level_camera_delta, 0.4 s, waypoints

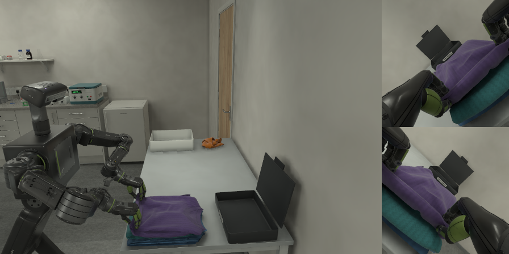R -259 750 978, 27 96 2, 94 -27 23, 3, tips 22 30 124, 22 49 125, 3 45 124, -12 48 122, -27 49 109. L -275 749 1179, 27 96 2, -96 27 7, 2, tips 13 -30 123, 22 -47 124, 3 -48 126, -13 -48 122, -28 -49 110. Base. Camera 852, -1 30 95, 100 2 0

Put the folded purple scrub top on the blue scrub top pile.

R500500500500500508537t494485501i501529501m500531503r499529501l499528501 L500500503500500507538t501516501i501471502m501474500r500469500l499471500 B500500500
